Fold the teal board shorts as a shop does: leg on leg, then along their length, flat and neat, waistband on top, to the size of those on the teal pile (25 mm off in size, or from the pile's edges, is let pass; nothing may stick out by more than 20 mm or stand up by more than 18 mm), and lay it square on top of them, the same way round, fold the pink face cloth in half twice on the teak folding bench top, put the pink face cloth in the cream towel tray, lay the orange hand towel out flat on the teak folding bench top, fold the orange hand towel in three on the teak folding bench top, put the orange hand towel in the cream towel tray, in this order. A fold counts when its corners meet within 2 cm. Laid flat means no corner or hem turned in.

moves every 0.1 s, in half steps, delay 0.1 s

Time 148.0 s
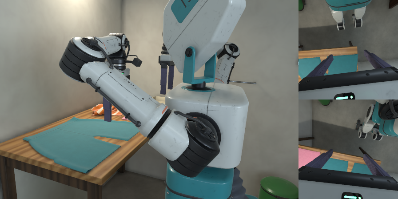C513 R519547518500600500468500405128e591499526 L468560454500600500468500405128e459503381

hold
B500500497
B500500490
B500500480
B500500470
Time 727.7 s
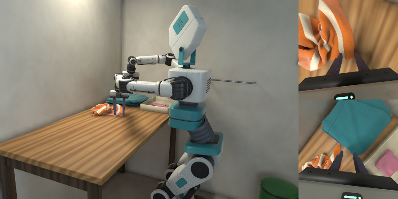C513 R458588693490598516598507518042e538518698 L447616636500600500600500495048e466550563

hold
hold
L502506499500500500495
hold
L502504499500500500495
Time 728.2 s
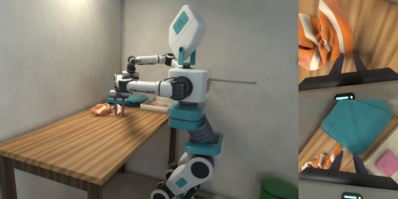C513 R458588693490598516598507518042e538518698 L447616636500600500600500495038e466549563

hold
L500504500499500498494
hold
L500504500500500500496
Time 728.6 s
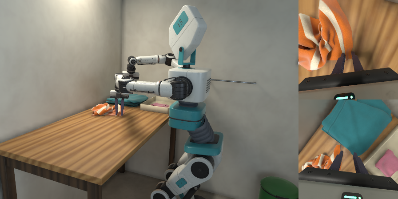C513 R458588693490598516598507518042e538518698 L447616636500600500600500495028e466549563

hold
L502506499500500500494
hold
L500504500499500498494
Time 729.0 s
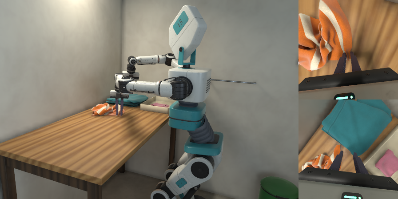C513 R458588693490598516598507518042e538518698 L447616636499600501600501495019e466549563

hold
L502506499499500498493
L502506499500500500493
hold
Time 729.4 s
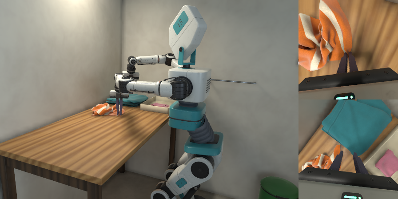C513 R458588693490598516598507518042e538518698 L447616636500600500600500495008e466549563

hold
hold
hold
hold
hold
hold
hold
L502504499
hold
L502506499
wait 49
L502502499
L502498499
L502496499
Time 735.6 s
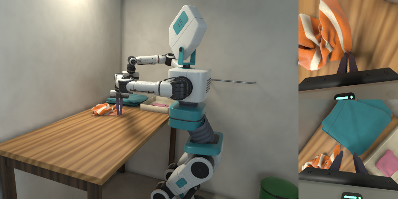C513 R458588693490598516598507518042e538518698 L447616636500600501600500495007e466549563

L499494498
L499490498
L501486497
L502484495
